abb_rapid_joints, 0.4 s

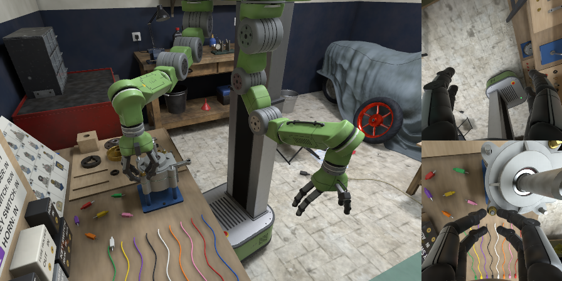R joints -41 60 10 26 141 118 14, 549 219 162, 0 0 -100, -98 22 0, 16, tips 19 -16 147, 18 16 147, -18 16 147, -18 -16 146. L joints 85 -15 48 79 59 -146 122, 114 573 70, 0 0 -100, 85 -53 0, 126, tips 18 74 147, 18 -74 147, -18 -74 147, -18 74 147. Torso joints 719. Base. Camera 693 832 645, -47 -71 -52, -83 55 -1
T_ROB_R: MoveAbsJ [-41.4,60.5,9.6,26.0,140.5,118.0,14.5], vmax, fine, tool0;
T_ROB_R: g_MoveTo 16.4;
T_ROB_R: Set_thumb [18.7,-16.0,146.8];
T_ROB_R: Set_index [18.4,16.5,146.6];
T_ROB_R: Set_middle [-18.4,16.3,146.7];
T_ROB_R: Set_ring [-18.4,-15.9,146.5];
T_ROB_L: MoveAbsJ [85.1,-15.1,47.8,79.5,58.9,-146.1,121.9], vmax, fine, tool0;
T_ROB_L: g_MoveTo 126.1;
T_ROB_L: Set_thumb [18.4,74.0,146.6];
T_ROB_L: Set_index [18.4,-74.1,146.5];
T_ROB_L: Set_middle [-18.4,-74.1,146.5];
T_ROB_L: Set_ring [-18.4,74.1,146.5];
Set_torso [719.1];
Set_base [0.0,0.0,0.0];

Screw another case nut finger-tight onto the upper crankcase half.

T_ROB_R: MoveAbsJ [-42.1,53.3,20.4,23.4,139.2,120.2,-29.8], vmax, fine, tool0;
T_ROB_R: g_MoveTo 16.5;
T_ROB_R: Set_thumb [18.5,-16.4,147.2];
T_ROB_R: Set_index [18.4,16.5,146.7];
T_ROB_R: Set_middle [-18.4,16.4,146.8];
T_ROB_R: Set_ring [-18.4,-15.7,146.6];
T_ROB_L: MoveAbsJ [85.1,-15.1,47.8,79.5,58.9,-146.1,122.0], vmax, fine, tool0;
Set_base [0.0,-0.1,0.0];
